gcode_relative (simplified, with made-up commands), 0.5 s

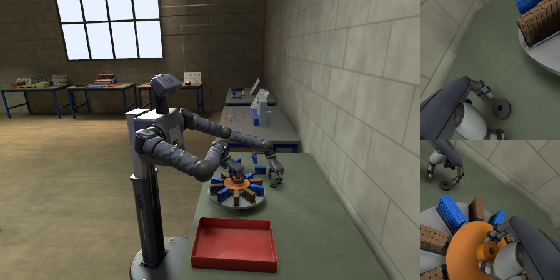R 459 41 932, 0 0 -100, 100 -1 0, 29, tips 16 25 124, 24 68 125, 7 69 125, -10 40 61, -21 40 55. L 648 260 843, 0 0 -100, -68 73 0, 61, tips 15 -9 124, 24 -85 126, 6 -85 125, -10 -40 66, -21 -39 60. Base. Camera 761 -1270 1645, -31 89 -33, 95 32 -3

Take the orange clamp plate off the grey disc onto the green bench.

T1 G91 G1 X64.0 Y-27.3 Z52.4 A0.1 B-0.1 C-9.2 S13.6
T1 M100 (ring) 0.1 0.4 -3.1
T1 M100 (little) -0.8 0.6 -2.4
T2 G91 G1 X-5.8 Y80.9 Z26.6 A0.2 B0.0 C12.0 S61.3
